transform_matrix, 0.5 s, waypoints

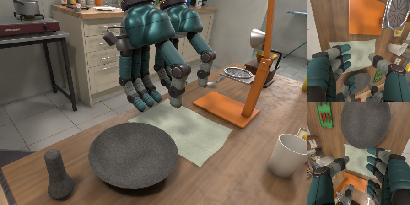R 902 -94 134, 29 -26 -92, -70 60 -39, 65, tips 0 -51 232, 37 42 234, 0 42 234, -37 42 234. L 1002 43 129, 30 -27 -92, 70 -59 40, 67, tips 0 53 232, 37 -43 235, 0 -43 235, -37 -43 235. Camera 863 -561 399, 4 86 -52, 100 -1 7
right matrix: -0.652 -0.699 0.292 0.902 -0.758 0.598 -0.262 -0.094 0.008 -0.392 -0.920 0.134; gripper: 0.065; thumb: 0.000 -0.051 0.232; index: 0.037 0.042 0.234; middle: 0.000 0.042 0.234; ring: -0.037 0.042 0.234
left matrix: 0.652 0.698 0.296 1.002 0.758 -0.594 -0.270 0.043 -0.013 0.400 -0.916 0.129; gripper: 0.067; thumb: 0.000 0.053 0.232; index: 0.037 -0.043 0.235; middle: 0.000 -0.043 0.235; ring: -0.037 -0.043 0.235

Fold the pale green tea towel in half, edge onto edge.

right matrix: -0.651 -0.695 0.305 0.917 -0.759 0.598 -0.257 -0.077 -0.004 -0.399 -0.917 0.109; gripper: 0.055; thumb: 0.000 -0.045 0.232; index: 0.037 0.041 0.235; middle: 0.000 0.041 0.235; ring: -0.037 0.041 0.235
left matrix: 0.653 0.693 0.306 1.012 0.757 -0.594 -0.272 0.027 -0.007 0.410 -0.912 0.107; gripper: 0.049; thumb: 0.000 0.037 0.229; index: 0.037 -0.035 0.233; middle: 0.000 -0.035 0.233; ring: -0.037 -0.035 0.233
